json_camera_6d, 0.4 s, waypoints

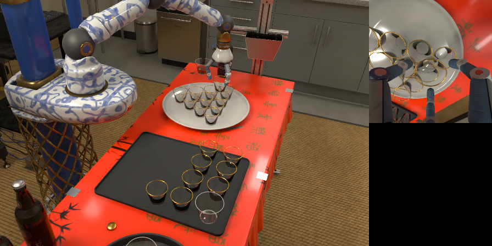R 168 -209 1548, -1 81 58, 99 9 -10, 84, tips 0 -49 147, 43 25 146, -44 25 147. Base. Camera 865, 1 -81 -58
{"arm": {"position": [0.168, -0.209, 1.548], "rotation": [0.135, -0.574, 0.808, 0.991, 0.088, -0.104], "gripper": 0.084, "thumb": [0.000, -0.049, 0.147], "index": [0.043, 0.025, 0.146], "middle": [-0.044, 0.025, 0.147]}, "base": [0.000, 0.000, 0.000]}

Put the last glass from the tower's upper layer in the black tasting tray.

{"arm": {"position": [0.167, -0.200, 1.555], "rotation": [0.135, -0.575, 0.807, 0.991, 0.086, -0.104], "gripper": 0.047, "thumb": [0.000, -0.034, 0.146], "index": [0.027, 0.015, 0.146], "middle": [-0.027, 0.016, 0.147]}, "base": [0.000, 0.000, 0.000]}
